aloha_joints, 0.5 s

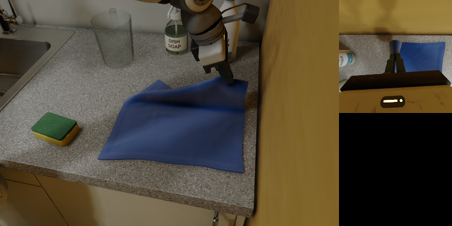R joints -41 43 69 -9 45 41, 636 473 1033, 36 17 -92, 12 -98 -13, 4. Torso joints 512. Camera 648 -57 1429, -20 69 -70, 97 24 -5
[-0.722, 0.759, 1.209, -0.160, 0.783, 0.713, 0.04, 0.512]

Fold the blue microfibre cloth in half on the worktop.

[-0.569, 0.695, 1.376, 0.125, 0.727, 0.417, 0.05, 0.512]
